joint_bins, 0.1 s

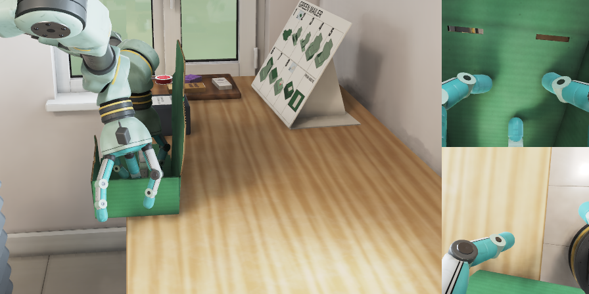R joints 101 21 -128 107 101 -91 -36, 503 -193 837, 22 -38 -90, -84 40 -37, 108, tips 0 -10 147, 69 41 147, -85 46 139. L joints 70 16 -84 87 -144 109 71, 505 33 796, 1 0 -100, 82 57 1, 60, tips 0 40 146, 31 -18 145, -33 -19 145. Torso joints 338. Base. Camera 495 -1341 1355, 12 93 -34, 99 -13 0

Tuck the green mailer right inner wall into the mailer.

128 128 128 128 128 128 128 162 128 128 128 125 127 128 128 128 128 128 128 128 128 128 128 128 127 128 128 128 128 128 128 128 128 128 128 128 128 128
